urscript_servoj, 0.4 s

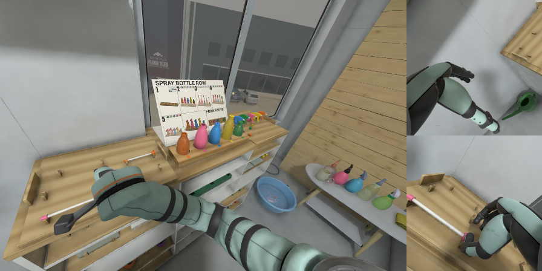R joints 62 13 -33 118 51 -126 99, 533 32 48, 23 23 -95, 96 8 26, 11, tips 14 22 90, 14 56 92, 5 36 62. L joints 34 112 34 104 149 -122 74, 411 373 335, 0 0 -100, -100 0 0, 81, tips 13 10 103, 18 -89 104, 3 -90 105. Torso joints 131. Base. Head -31 19. Camera 225 -47 416, 68 -49 -54, -50 -85 15
servoj([1.0828, 0.2256, -0.5846, 2.0555, 0.8884, -2.1906, 1.7238]) # right
rq_move(219) # right
set_thumb([0.014, 0.022, 0.090]) # right
set_index([0.014, 0.056, 0.092]) # right
set_middle([0.005, 0.036, 0.062]) # right
servoj([0.5930, 1.9548, 0.5920, 1.8067, 2.6089, -2.1325, 1.2947]) # left
rq_move(0) # left
set_thumb([0.013, 0.010, 0.103]) # left
set_index([0.018, -0.089, 0.104]) # left
set_middle([0.003, -0.090, 0.105]) # left
set_torso([0.131])
set_base([0.000, 0.000, 0.0000])
set_head([-0.5480, 0.3371])

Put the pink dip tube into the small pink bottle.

servoj([1.0695, 0.2484, -0.6114, 2.0464, 0.8519, -2.1101, 1.6955]) # right
rq_move(225) # right
set_thumb([0.014, 0.024, 0.091]) # right
set_index([0.014, 0.054, 0.092]) # right
set_middle([0.005, 0.036, 0.063]) # right
servoj([0.5927, 1.9557, 0.5918, 1.8066, 2.6088, -2.1314, 1.2941]) # left
set_base([0.000, 0.000, -0.0002])
